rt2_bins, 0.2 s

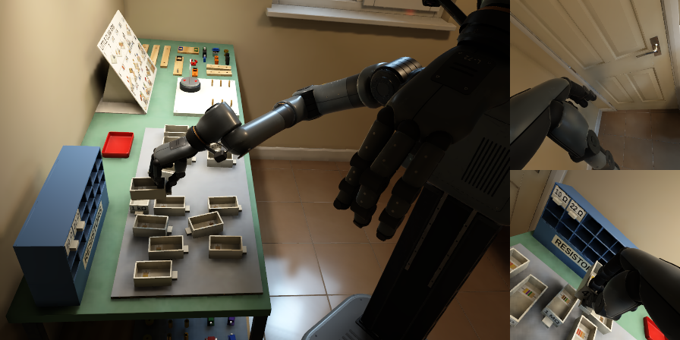R 538 -497 158, 14 -8 -99, 86 -48 16, 0, tips 17 39 123, 24 53 125, 6 51 124, -13 42 57. L 603 59 581, 0 0 -100, -100 0 0, 96, tips 17 13 122, 29 -106 123, 6 -107 125, -18 -107 121. Camera 923 182 812, -57 -55 -61, -75 65 11

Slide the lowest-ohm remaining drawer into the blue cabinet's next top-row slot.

0 160 143 137 127 125 122 255 128 128 128 128 128 128 128 128 128 128 128 128 128 128 128 128 128 128 0 128 128 128 128 128 128 128 128 128 128 128 128
